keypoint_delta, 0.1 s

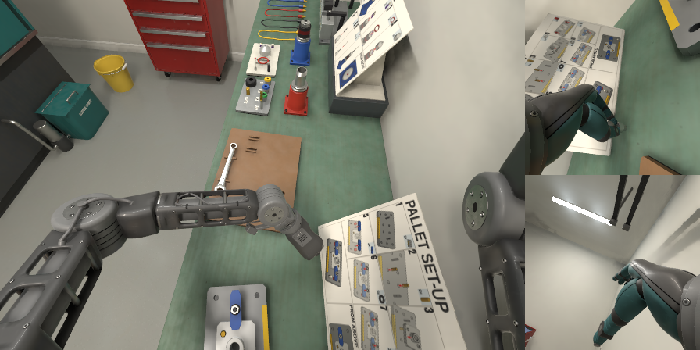R 199 -95 359, -13 37 92, 5 -92 38, 96, tips 15 -12 123, 21 106 124, 4 106 125, -13 107 122. L 132 662 149, 31 92 23, -60 0 80, 0, tips 15 -37 124, 16 -55 126, 6 -44 68, -10 -41 60. Base. Head 6 60. Camera 1598, 0 87 50, 100 0 0

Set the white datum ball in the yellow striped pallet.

R500500500i500500500r500500500 L500491500497500504503500496t501494498i501507498m500500499r500500500
